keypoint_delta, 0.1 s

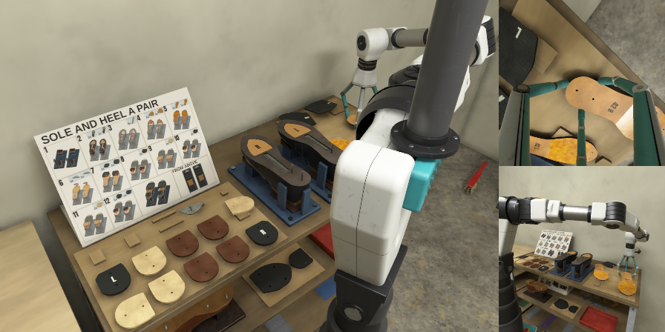R 386 797 1270, 0 100 0, 73 0 -69, 72, tips 0 -36 198, 39 21 199, -40 22 199. Base. Camera 823, 0 62 78, 100 0 0

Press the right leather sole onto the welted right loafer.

R487465477504499483493500517t500507499i471495494m530492494 B500500500
